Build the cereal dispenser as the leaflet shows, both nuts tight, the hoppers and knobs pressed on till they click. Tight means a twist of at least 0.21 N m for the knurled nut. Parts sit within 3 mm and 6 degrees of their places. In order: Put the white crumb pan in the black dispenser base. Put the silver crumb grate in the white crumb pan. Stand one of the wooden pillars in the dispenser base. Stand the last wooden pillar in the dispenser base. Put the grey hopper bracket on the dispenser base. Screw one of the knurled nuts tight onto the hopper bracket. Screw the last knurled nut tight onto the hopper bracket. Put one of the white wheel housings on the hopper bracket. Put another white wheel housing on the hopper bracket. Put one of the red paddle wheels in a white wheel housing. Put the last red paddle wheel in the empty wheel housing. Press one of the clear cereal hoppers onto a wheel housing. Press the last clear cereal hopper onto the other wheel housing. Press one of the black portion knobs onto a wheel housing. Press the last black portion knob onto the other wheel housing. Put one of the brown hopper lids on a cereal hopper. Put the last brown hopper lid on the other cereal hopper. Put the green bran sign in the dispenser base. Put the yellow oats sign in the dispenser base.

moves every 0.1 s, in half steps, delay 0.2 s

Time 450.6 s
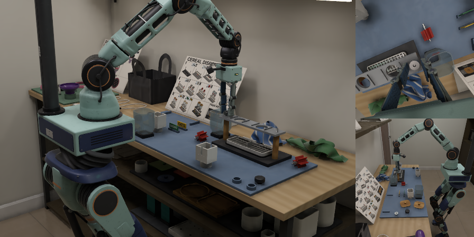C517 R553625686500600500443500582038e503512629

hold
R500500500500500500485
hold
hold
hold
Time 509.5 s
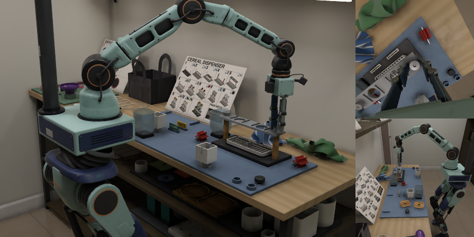C517 R593625637501600500537500407039e512522625

R500502500498400501500
R500500500498398501500
R500500500500398500500
R500500500500400500500
R500500500500400500500
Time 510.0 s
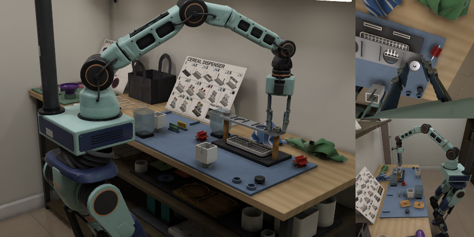C517 R593625637500600500597500476039e513523619

R501500502500398500500
R501500502500398500500
R500500500500400500500
R500500500501400502500
R500500500501400502500
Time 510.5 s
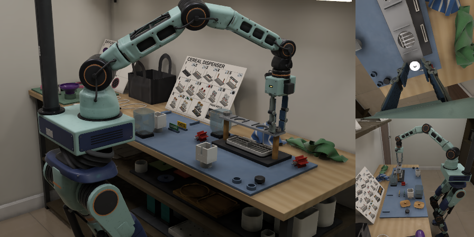C517 R593625637500600500576500565039e514524613

R503500501500402500500
R501500502500414500500
R500502500500426500500
R499502498500442500500
R499500498500460500500
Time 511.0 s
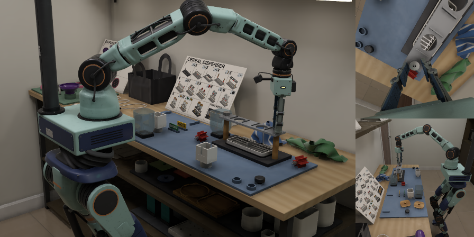C517 R593625637500600500499500600039e516527608

R501500502502480499500
R501500502502494499500
hold
hold
R500500500500500500482
hold
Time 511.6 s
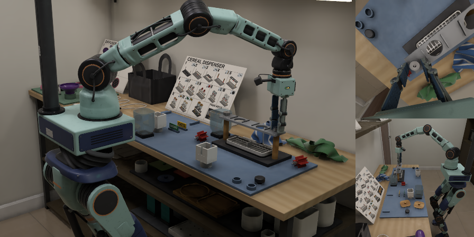C517 R593625637500600500473500596039e516527605

hold
hold
hold
hold
R500500500500500500492
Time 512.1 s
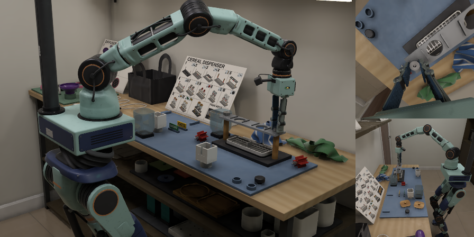C517 R593625637500600500473500596027e516527605

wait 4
R500500500500516500500
R500500500500532500500
R499500498500550500500
R499500498500564500500
R497502499498582501500
R497502499498596501500
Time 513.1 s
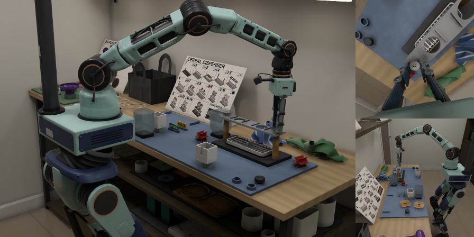C517 R593625637500600500496500600027e516527607

R497500499500598500500
R497500499500602500500
R497500499501600502500
R497500499501602502500
R497500499498600501500
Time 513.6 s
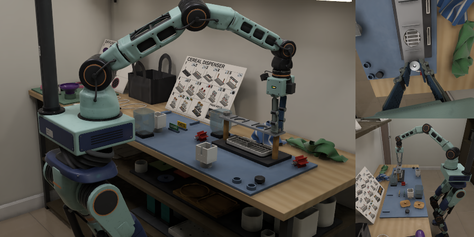C517 R593625637501600500572499569027e514524612

R497500499498602501500
R497500499498602501500
R497500499501600502500
R497500499501600502500
R497500499498602501500
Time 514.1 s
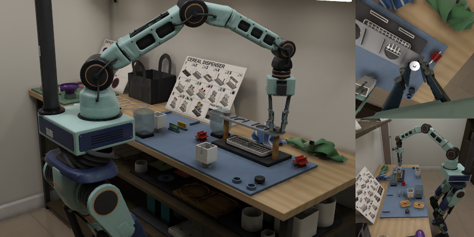C517 R593625637501600500598499480027e513523619

R498500501498602501500
R498500501498602501500
R500500500500600500500
R500500500500602500500
R500500500500600500500
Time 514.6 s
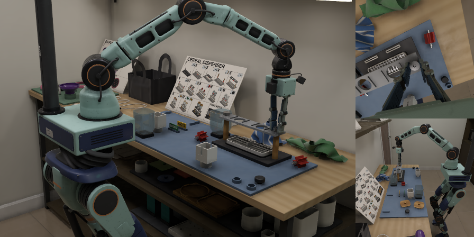C517 R593625637500600500542500409027e512523625

R500500500500600500500
R498500501500602500500
R498500501500600500500
R500500500500602500500
R500500500500600500500
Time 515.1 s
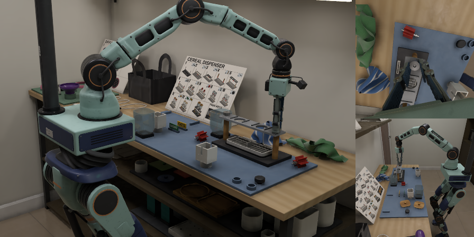C517 R593626637500600500450500413027e511523632

R500500500500600500500
R500500500500602500500
R500500500498600501500
R500500500498602501500
R500500500500602500500
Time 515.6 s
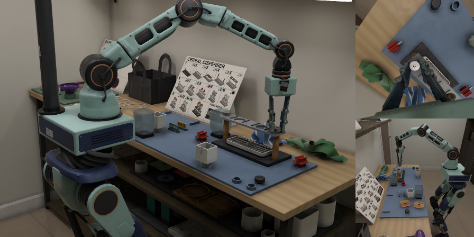C517 R593626637500600500400500490027e510525638

R497500499500600500500
R497500499500600500500
R497500499500600500500
R499500498498588501500
R500500500499574503500
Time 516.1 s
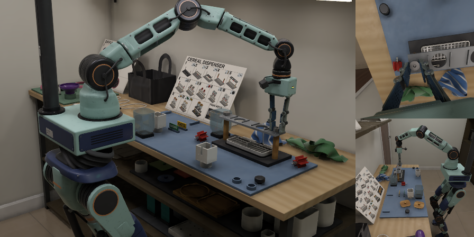C517 R593626637500600500434500575027e510528643

R500500500500556500500
R499500498500542500500
R499500498500522500500
hold
hold
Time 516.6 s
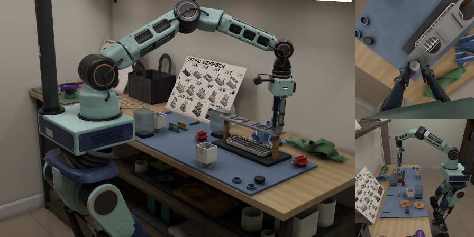C517 R593626637500600500491500600027e510530647

R500500500500500500514
R500500500500500500511
hold
hold
hold
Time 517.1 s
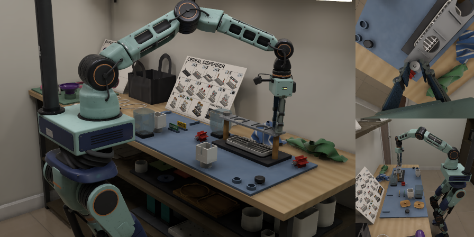C517 R593626637500600500494500600034e510530647

hold
R500500500500484500500
R500498500500468500500
R500498500500450500500
R500500500500434500500
R498500501500418500500
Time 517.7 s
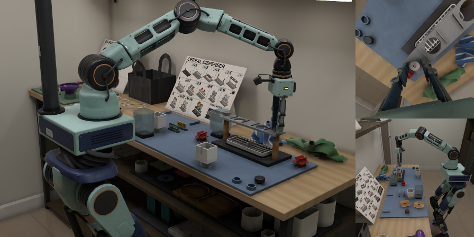C517 R593626637500600500483500599038e510530646

R498498501500406500500
R500498500500400500500
R500500500500398500500
R500500500500400500500
R498500501500398500500
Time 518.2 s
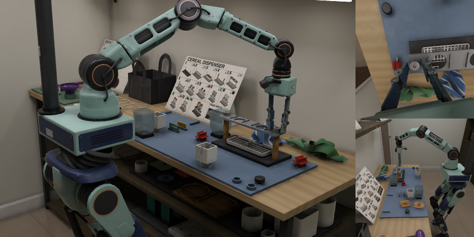C517 R593625637500600500418500558038e510527642

R499500498500400500500
R500500500500398500500
R500500500500400500500
R498500501500400500500
R498500501500398500500
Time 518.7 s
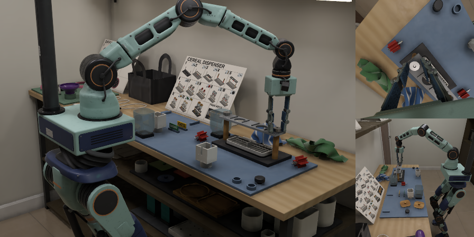C517 R593625637500600500406500467038e511525636

R499500498500398500500
R500500500501398502500
R500500500501398502500
R502500499500402500500
R500498500500400500500
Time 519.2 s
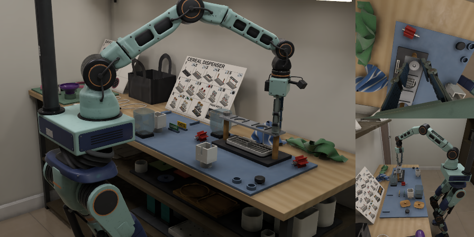C517 R593625637500600500472500404038e511523630

R500498500500398500500
R499500498500400500500
R499502498500400500500
R500500500500400500500
R502500499500400500500
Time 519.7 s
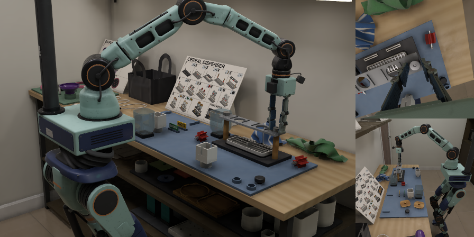C517 R593625637500600500561500421038e512523623

R502500499500398500500
R500500500500398500500
R500500500500398500500
R500500500500400500500
R500500500500400500500
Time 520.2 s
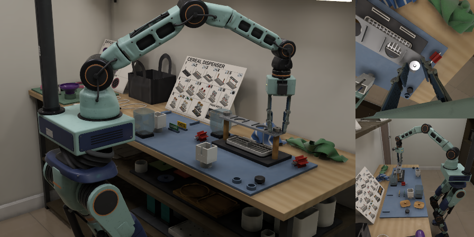C517 R593625637500600500600500504038e513523617

R500498500500398500500
R500500500500400500500
R500500500500400500500
R500500500500402500500
R501498502500412500500
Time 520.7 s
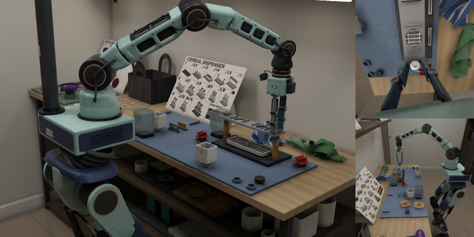C517 R593625637500600500555500583038e515525611

R501500502500424500500
R500500500500444500500
R499500498500460500500
R500500500500478500500
hold
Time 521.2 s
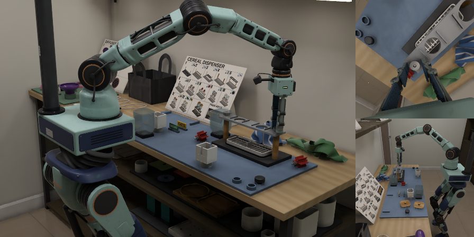C517 R593625637500600500483500599038e515527606

hold
hold
R500500500500502500474
hold
hold
hold
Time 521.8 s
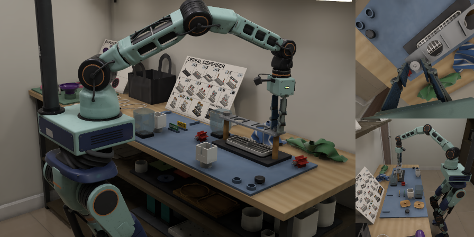C517 R593625637500600500474500597036e516527606

hold
hold
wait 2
R499500498500514500500
R499500498500532500500
R499500498500552500500
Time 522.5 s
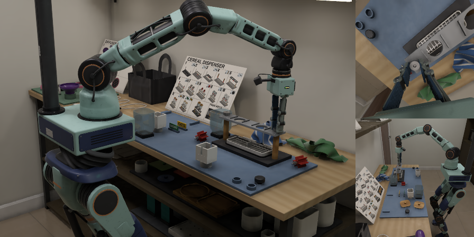C517 R593625637500600500474500597027e516527606

R500500500500568500500
R499500498500584500500
R499500498500598500500
R499500498500602500500
R499500498500606500500
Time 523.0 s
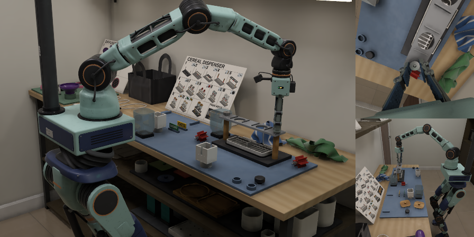C517 R593625637500600500527500596027e515525609

R498500496500606500500e496496517
R498500496500604500500
R498500496500604500500
R498502496498604501500
R498502496498604501500
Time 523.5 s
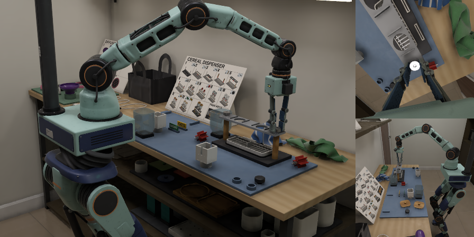C517 R593625637500600501595499532027e514524614

R497500497498604501500
R497502497498604501500
R497502497499604503500
R497502497499604503500
R497502497498606501500
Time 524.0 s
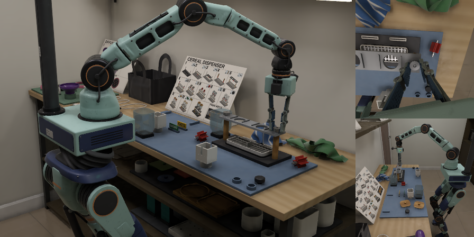C517 R593625637501600500579500439027e512523621

R497502497500604500500
R497500499500604500500
R497500499499604503500
R497500499499604503500
R497500499500604500500
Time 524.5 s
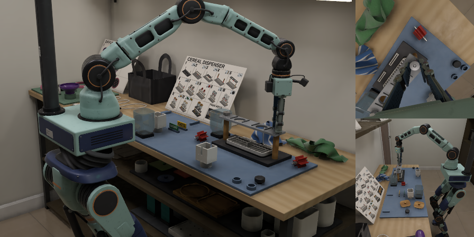C517 R593625637501600500493500400027e511523628

R497500499500604500500
R498500501498602501500
R498500501498604501500
R498500501500606500500
R498500501500606500500
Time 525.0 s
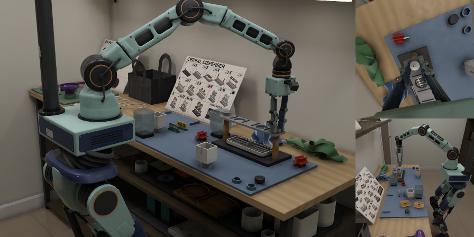C517 R593625637500600500414500450027e511524634

R500500500500604500500
R500500500500604500500
R500500500500604500500
R500500500500602500500
R500500500501592502500
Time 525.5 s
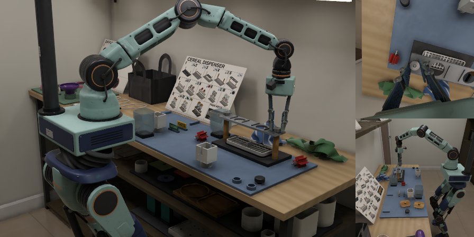C517 R593625637500600500410500544027e510526641

R500500500501578502500
R500500500500562500500
R499500498498544501500
R500500500498524501500
hold
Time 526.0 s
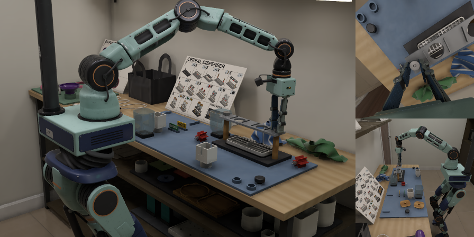C517 R593625637500600501467500594028e510529645

hold
R500500500500506500500
R500500500500512500500
R500500500500514500500
R500500500500514500500
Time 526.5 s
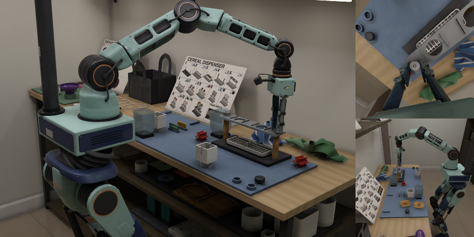C517 R593625637499600500479500598027e510530646

R500500500500514500500
R500500500500512500500
R499500498500514500500
R499500498500514500500
R497500499500510500500
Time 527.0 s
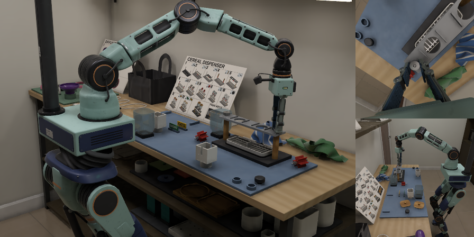C517 R593625637499600500491500600027e510530646

hold
hold
R499500498500502500514
hold
hold
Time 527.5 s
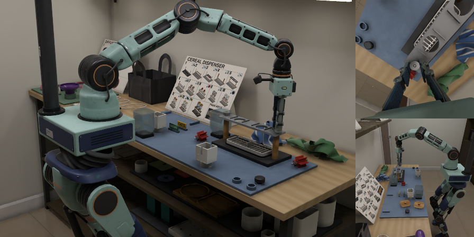C517 R593625637500600500497500600027e509530647

hold
hold
hold
R500482500500494500500
R500464500500486500500
R496448500500476500500
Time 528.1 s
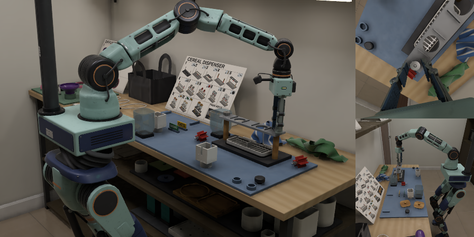C517 R593625637500600500498500600041e509530647

R489448500500470500531
R478464498500466500500
R464488497500464500500
R462502496500464500500
R459502495500462500500
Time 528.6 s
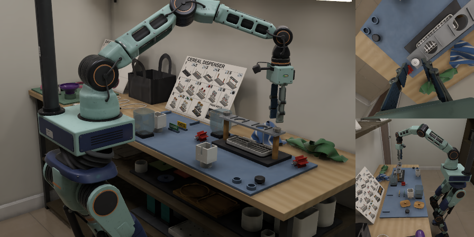C517 R591614636500600500475500597048e505523645

R458502493499464503500
R459502495499464503500
R460502497500464500500
R460502497500464500500
R460502497500464500500
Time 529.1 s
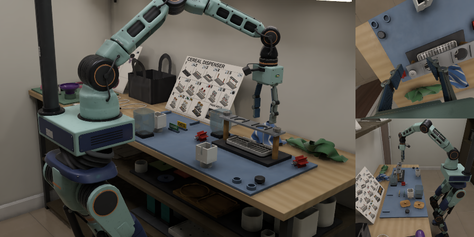C517 R580615635500600500443500582072e498514644

R462504496498464501500
R461504495498464501500
R459502495501464502500
R459502495501464502500
R460502493500464500500
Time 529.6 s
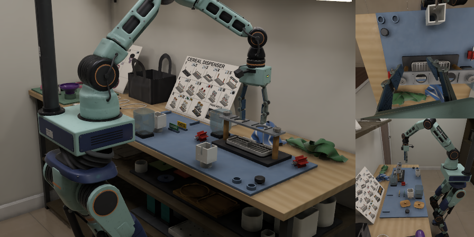C517 R569616634501600499419501559072e490506642

R461502495500464500500
R461502495501464502500
R462504496499464503500
R462504496498464501500
R459504495500464500500
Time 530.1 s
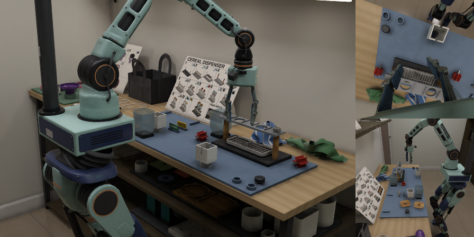C517 R558616632500600500404500527072e484499637

R461506495500464500500
R465512493500464500500
R465516493501464502500
R465518493501464502500
R466520492500464500500
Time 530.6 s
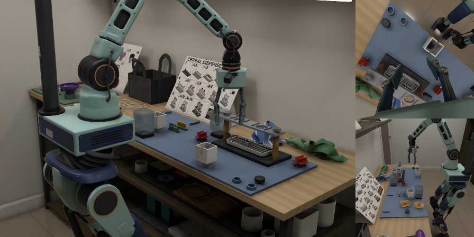C517 R548618631501600500400501493072e478494633

R464520491500464500500
R461520490498464501500
R464520491498464501500
R466520492500466500500
R466520492501466502500
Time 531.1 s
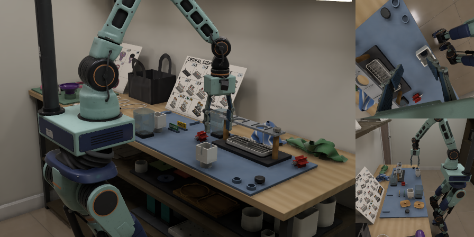C517 R538624628500600500409500460072e475492629

R467522494501468502500
R479530496500478500500
R490538496500488500500
R495548498
R498550501
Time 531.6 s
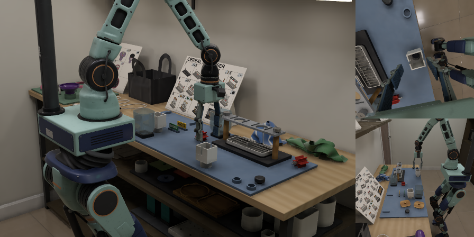C517 R529630626500600500424500435072e474491627

R498544501500500500500
R498534501
R498518501
hold
R500500500
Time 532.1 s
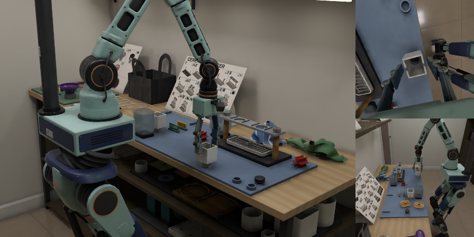C517 R529642626500600500426500433072e484496629

hold
R500500500500500500468
hold
hold
hold
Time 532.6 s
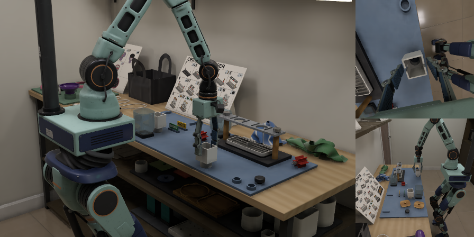C517 R529643626500600500426500433066e484497629

hold
hold
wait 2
R502484499
R502466499
R503452501
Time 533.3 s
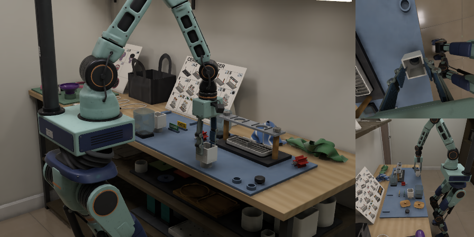C517 R529643626500600500426500433051e484497629

R508442503
R516428506
R521416509
R524412512
R528418515
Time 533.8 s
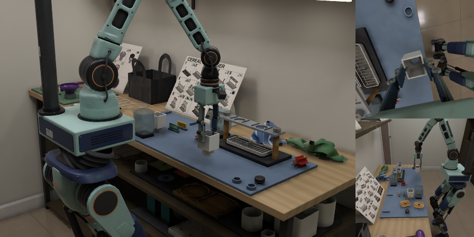C517 R531629627500600500426500433051e474491627

R541430520
R551448524
R566470529500502500500
R578484532500504500500
R582496535
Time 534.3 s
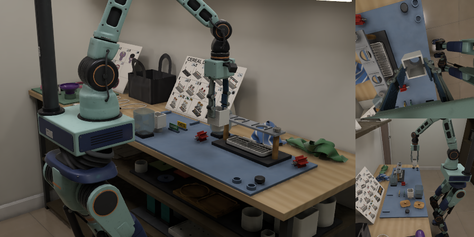C517 R540608632500600500426500433051e468488625

R583500539
R586500540501502497500
R588498539501504497500
R587498538
R584498535501502497500
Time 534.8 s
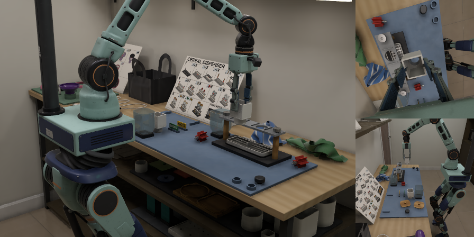C517 R562606642499600500424499435051e484498634

R566508529501502497500
R548516521
R524520512
R507520506
R500518500
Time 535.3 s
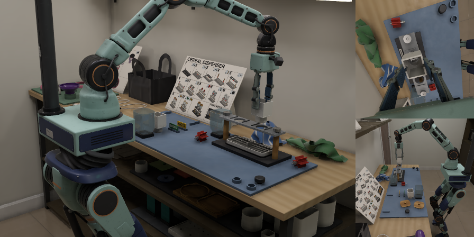C517 R581608650499600500423499437051e498511639

R499516498
R499510498
hold
hold
R498500501
